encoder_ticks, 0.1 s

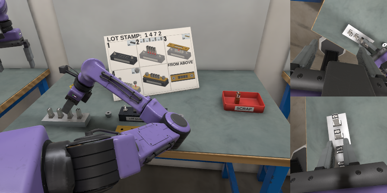R joints 49 54 144 115 -62 -94 -173, 503 -143 72, 23 60 -77, 94 -35 0, 23. L joints 138 -14 33 40 29 -121 73, 557 -6 249, 0 0 -100, 0 -100 0, 94. Torso joints 630. Camera -242 -290 519, 84 -19 -52, -25 -97 -5
2610,2660,3684,3354,1348,981,84,23,3618,1890,2420,2500,2377,676,2877,94,630

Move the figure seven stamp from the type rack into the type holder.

2611,2658,3683,3350,1348,980,82,19,3618,1889,2420,2500,2378,676,2877,94,630
